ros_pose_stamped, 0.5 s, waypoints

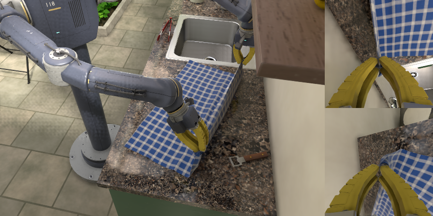R 879 113 125, 56 24 -79, -67 -44 -61, 0. L 627 603 116, 11 4 -99, -89 -44 -11, 1. Camera 1191 -277 837, -55 40 -73, 59 81 0
right_pose: {position: {x: 0.8786, y: 0.1134, z: 0.1248}, orientation: {x: -0.825, y: 0.464, z: -0.194, w: 0.258}}
right_gripper: {position: 0.0000}
left_pose: {position: {x: 0.6271, y: 0.6029, z: 0.1160}, orientation: {x: -0.847, y: 0.528, z: -0.035, w: 0.044}}
left_gripper: {position: 0.0008}

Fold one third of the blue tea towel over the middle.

right_pose: {position: {x: 0.8270, y: 0.0854, z: 0.0747}, orientation: {x: -0.963, y: 0.197, z: -0.151, w: 0.105}}
right_gripper: {position: 0.0010}
left_pose: {position: {x: 0.5701, y: 0.5814, z: 0.0687}, orientation: {x: -0.850, y: 0.527, z: -0.005, w: 0.003}}
left_gripper: {position: 0.0007}
